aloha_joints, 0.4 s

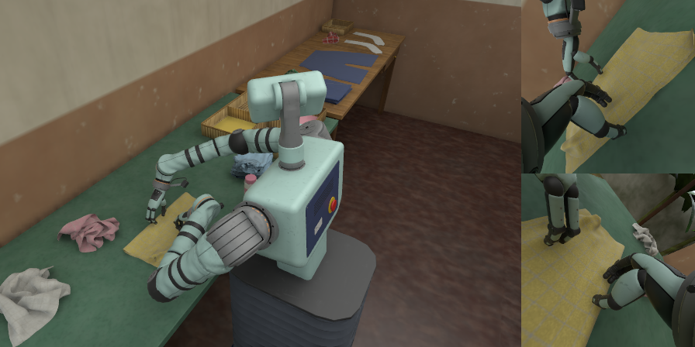R joints 74 22 -74 51 126 -60 -46, 557 5 25, 1 0 -100, 0 100 0, 34, tips 13 16 104, 17 62 105, 4 62 105. L joints 43 21 -64 109 40 -113 113, 419 4 24, 5 0 -100, -100 2 -5, 49, tips 13 -9 105, 17 -70 106, 3 -70 105. Torso joints 251. Base. Camera -266 730 1016, 38 -70 -60, -87 -49 2
[0.755, 0.369, -1.110, 1.909, 0.703, -1.980, 1.970, 0.61, 0.013, -0.009, 0.105, 0.017, -0.070, 0.106, 0.003, -0.070, 0.105, 1.286, 0.387, -1.291, 0.886, 2.195, -1.052, -0.810, 0.42, 0.013, 0.016, 0.104, 0.017, 0.062, 0.105, 0.004, 0.062, 0.105, 0.251, 0.000, 0.000, 0.000]

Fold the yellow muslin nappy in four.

[0.752, 0.370, -1.120, 1.896, 0.685, -1.955, 1.967, 0.61, 0.013, -0.008, 0.105, 0.018, -0.070, 0.105, 0.003, -0.070, 0.105, 1.277, 0.373, -1.288, 0.866, 2.189, -1.047, -0.825, 0.42, 0.012, 0.016, 0.104, 0.017, 0.062, 0.105, 0.004, 0.062, 0.105, 0.251, 0.000, 0.000, 0.000]
